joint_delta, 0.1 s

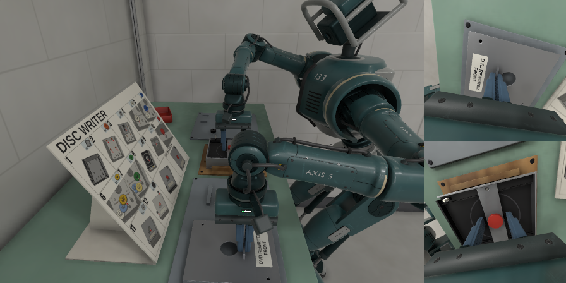R joints 113 -12 -107 77 -63 75 -9, 390 141 42, 1 0 -100, 100 1 1, 48. L joints -30 87 37 96 89 -98 -84, 360 533 29, 0 -1 -100, 100 2 0, 3. Torso joints 301. Base. Camera 385 914 448, 8 -89 -45, -100 -9 -1

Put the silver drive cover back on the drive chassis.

R514504509498511512493500 L513505511498506477502497
